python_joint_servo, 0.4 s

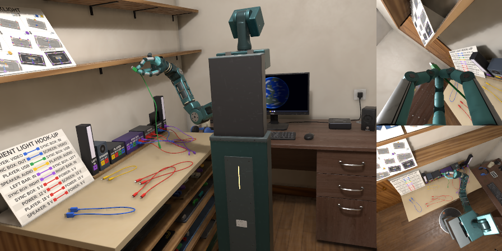R joints -70 58 94 107 -59 136, 29 536 1329, -87 48 -7, 14 11 -98, 1, tips 0 -9 151, 8 4 149, -7 4 149. Torso joints 575. Base. Camera -1341 -308 1426, 89 39 -25, 38 -92 -9
arm.servo_j([-1.216, 1.018, 1.642, 1.876, -1.025, 2.366])
arm.gripper.move(0.001)
arm.move_thumb(0.000, -0.009, 0.151)
arm.move_index(0.008, 0.004, 0.149)
arm.move_middle(-0.007, 0.004, 0.149)
torso.move(0.575)
base.move(0.000, 0.000, 0.000)

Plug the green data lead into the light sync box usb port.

arm.servo_j([-1.214, 1.018, 1.641, 1.878, -1.025, 2.366])
arm.gripper.move(0.000)
arm.move_thumb(0.000, -0.003, 0.148)
arm.move_index(-0.008, -0.004, 0.138)
arm.move_middle(0.008, -0.004, 0.138)
base.move(-0.111, 0.000, 0.007)
